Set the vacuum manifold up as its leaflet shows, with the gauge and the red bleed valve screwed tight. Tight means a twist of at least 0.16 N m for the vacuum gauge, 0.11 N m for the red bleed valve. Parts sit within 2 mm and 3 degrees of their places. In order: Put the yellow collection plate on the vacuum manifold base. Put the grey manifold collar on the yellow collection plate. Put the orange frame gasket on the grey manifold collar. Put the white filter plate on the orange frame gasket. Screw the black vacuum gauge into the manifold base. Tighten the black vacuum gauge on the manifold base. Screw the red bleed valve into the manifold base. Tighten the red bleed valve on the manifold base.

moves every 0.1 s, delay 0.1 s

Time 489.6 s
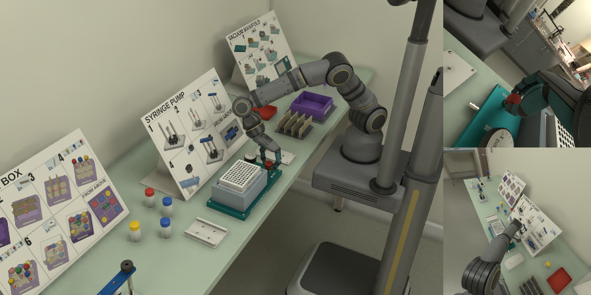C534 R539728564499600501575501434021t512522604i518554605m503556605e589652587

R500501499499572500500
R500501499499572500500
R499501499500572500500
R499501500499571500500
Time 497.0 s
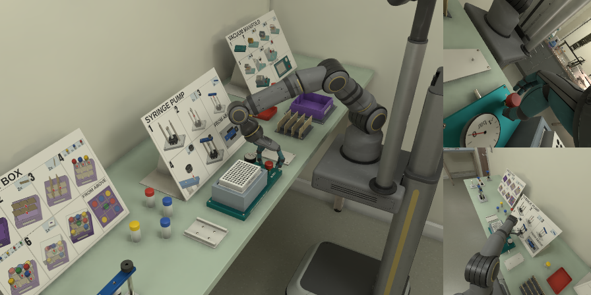C534 R538728564500600500597500478041t513512604i518566606m503566606e585657583

Ri500494500m500494500
Rt500504500i500494500m500494500
Rt500504500i500494500m500494500
Rt500504500i500494500m500494500
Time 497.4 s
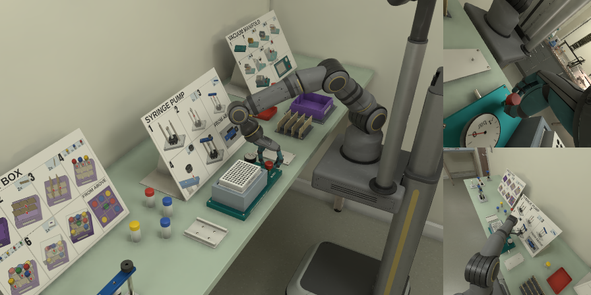C534 R538728564500600500597500478027t513519604i518558606m503558606e585657583

Rt500504500i500494500m500499500
Rt499500500i500498500m500498499
Rt500504499i499497499m500497499
Rt500508498i499495498m501495498
hold
Rt501508498i500494498
R500499501500509500500m500495499
R500499501500529500500
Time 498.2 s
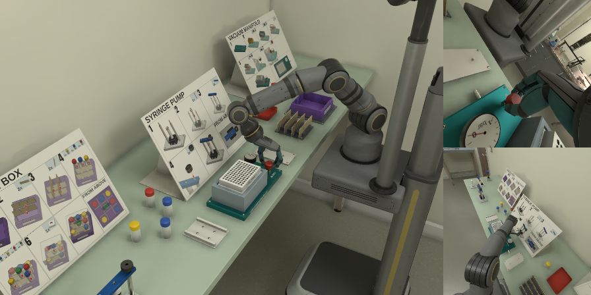C534 R538728564500600501597500478022t513521604i518555605m504556606e585657583

R501499500500549500500e515484511
R501499500500563500500
R501499500499569500500t500509498i499493498m500494498
R500499500499571500500t501511498
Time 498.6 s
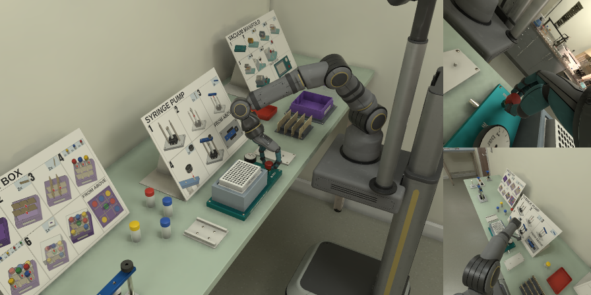C534 R539728563500600501582500443022t513521604i518554605m503556606e588654585

R500499500499571500500i499493498
R500499500500571500500
R500499500500571500500
R500499500500571500500t500511497
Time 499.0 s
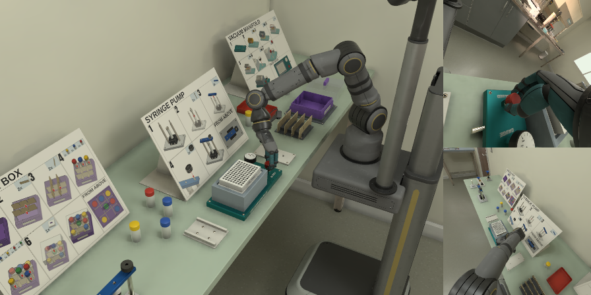C534 R539728563500600500520500402021t513521604i518554605m503555606e600645592

R499499500500568500500
R499499501500563500500
R500500501500558501500
R500499501500550501500
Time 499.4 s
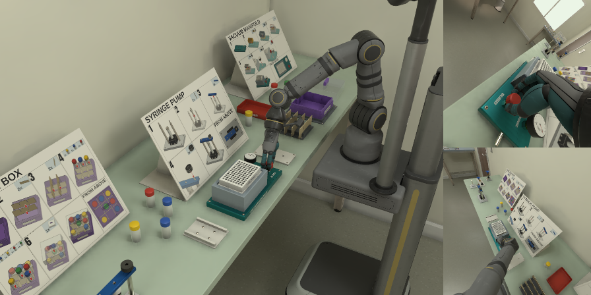C534 R539728562501600501449501414021t513521604i518554605m503556606e614640599

R499499501500543501500
R499499501499536501500
R499499501500533501500
R499499501500533501500
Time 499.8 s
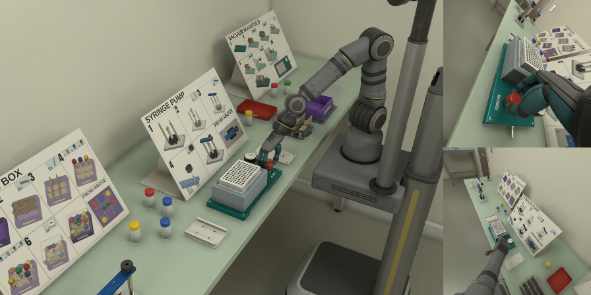C534 R539728562501600500414501449021t513522604i518555605m503557606e621639602

R499499501500535501500
R499499501501537501500t501509498i500491498m501492497
R499499502501539501500
R498499502501546501500
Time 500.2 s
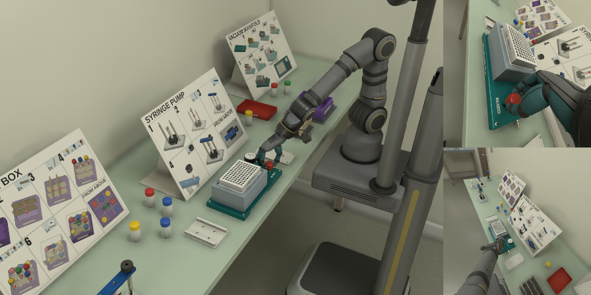C534 R538728562501600499402501482021t512522604i518555605m503557606e622639601

R498499502501555501500
R498499502501564501500
R498499503501569500500
R499499503502571500500
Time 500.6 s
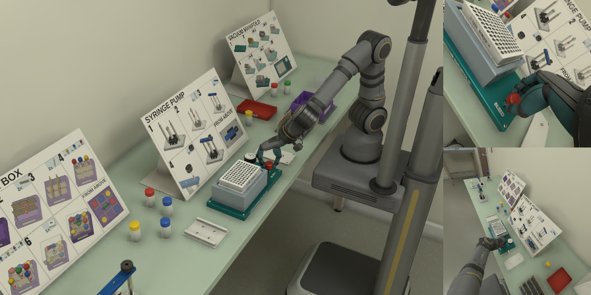C534 R538728562501600499406501535021t512522604i519554606m504557606e617640597

R499499503502571500500
R500499503502571500500t502510498i499493498e455523469
R501499503501571500500
R501499502501571499500
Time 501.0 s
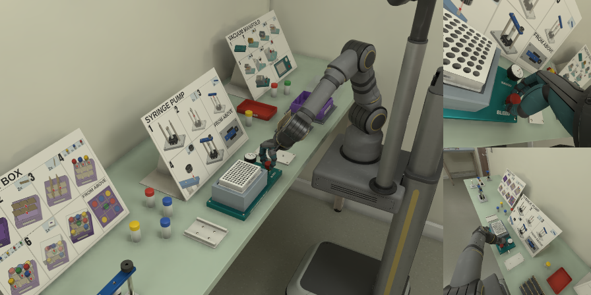C534 R537728563500600499455501589021t512521604i518553605m504556606e603644588

R501499502501570499500
R501499501501556499500
hold
R501499500500516500500
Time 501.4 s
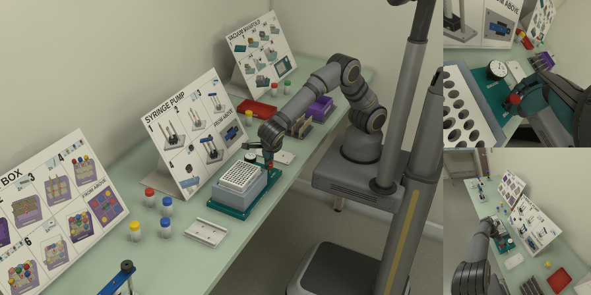C534 R537728563500600500527500596021t513521604i518554606m504556606e592653581

hold
hold
hold
Rt501509498i499493498m500494498
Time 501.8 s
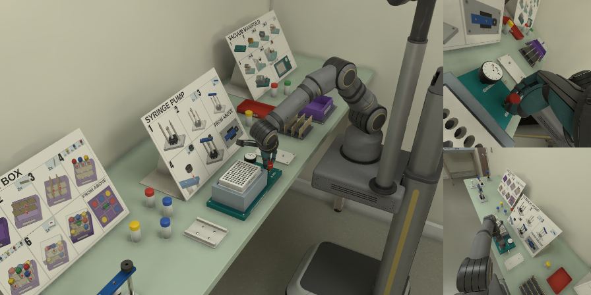C534 R537728563500600500541500591021t514522604i518554606m504556606e590654581

R500498500t500504499i500497499m500497499
R500499500t500499500i500501500m500501500
R500500500500496500500
R500500500500478500500t500498500i500501500m500501500
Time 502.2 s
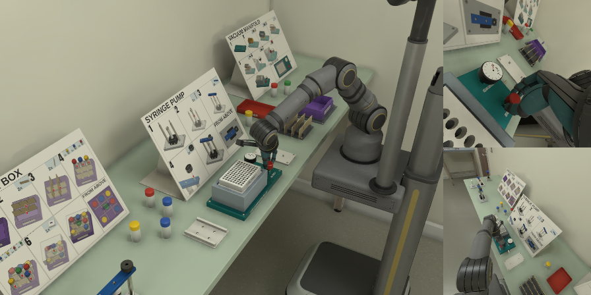C534 R537727563500600500541500591023t514521604i519555606m504557606e590654581

R500500500500458500500t500497500i500501500m500502500
R500500500500441500500t500496500i500503500m500504500
R500499500500433500500t499491500i499511499m500510499
R501499499500430500500t499494500m500508499
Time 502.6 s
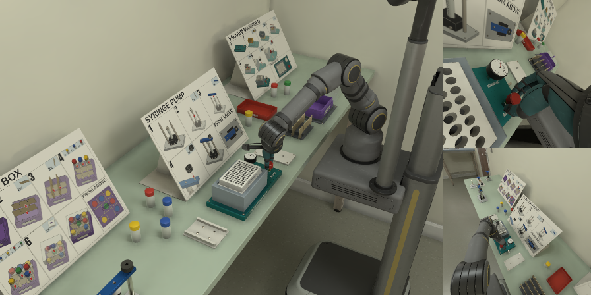C534 R537728563500600500510500600028t514518604i519558606m504560606e594651582

R501499499500429500500i499506499m500504499
R502499499500429500500i500501500
R502499500500429500500
R502499500500429500500
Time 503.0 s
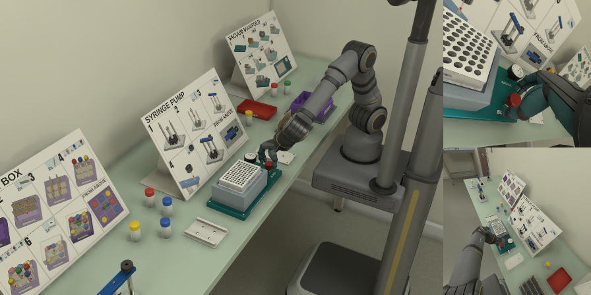C534 R537728562500600500439500579042t513512604i518567605m504567605e607643590

R503499501500431500500
R502499501500438500500
R502499501499447501500
R501499501499455501500
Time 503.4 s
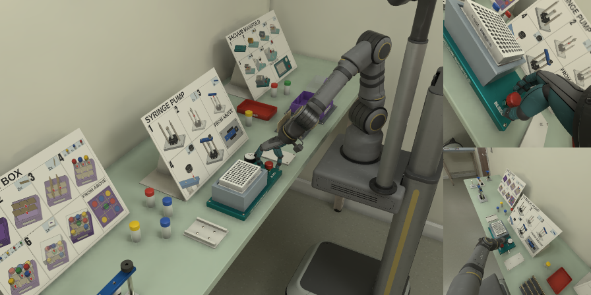C534 R538728562501600501402501518042t513512604i518567605m504567605e619639598

R500499501499460501500
R500499502499463501500
R499498502500465501500
R499499502500467501500
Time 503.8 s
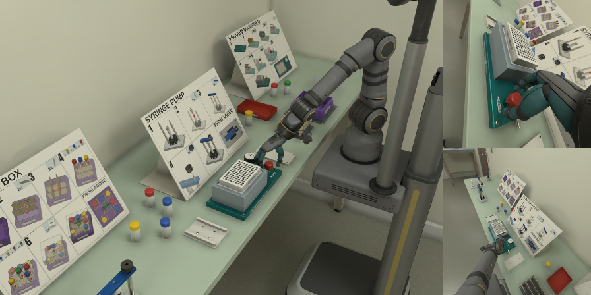C534 R539728562501600500404501472042t513512604i518567605m504567605e622639601

R499499502500466500500
R500499501499461500500
R500498500499455500500
R499498500498447501500
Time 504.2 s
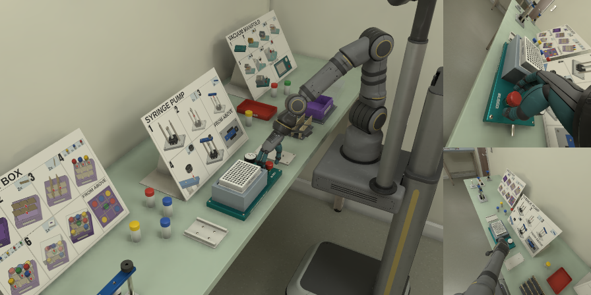C534 R539728563501600501420502440042t513512604i518567605m504567605e620639602

R499498501498440501500
R499498502498434501500e456512475
R499499502499431501500
R500499503499429500500
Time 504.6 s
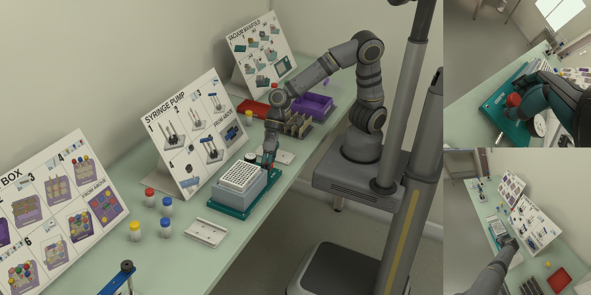C534 R539728563501600501467501406042t513512604i518567605m504567605e611641597

R500500503499429500500
R500500503499429499500
R500500503500429499500
R499500503500429499500e464530480
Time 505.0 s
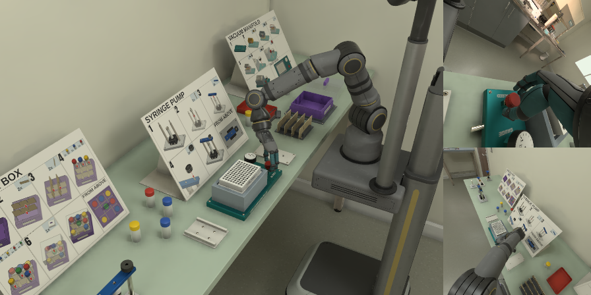C534 R539728563499600500540501408042t513512604i518567605m504567605e596647590

R499500503500429499500
R499500502500439499500
R500500501500459499500
R500499501
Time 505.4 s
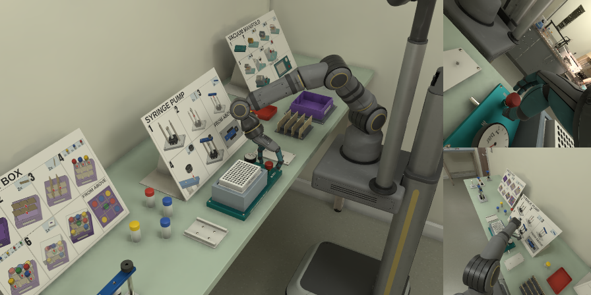C534 R538728564500600500588500453042t513512604i518567605m504567605e586656584

hold
hold
hold
Rt500503500i500498500m500498500
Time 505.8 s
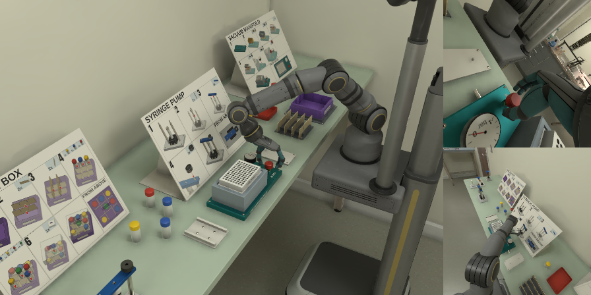C534 R538728564500600500597500478042t513512604i518567605m504567605e585658582

Rt500505500i500495500m500495500
Rt500505500
Rt500504500i500495500m500495500
Rt500504500i500495500m500495500
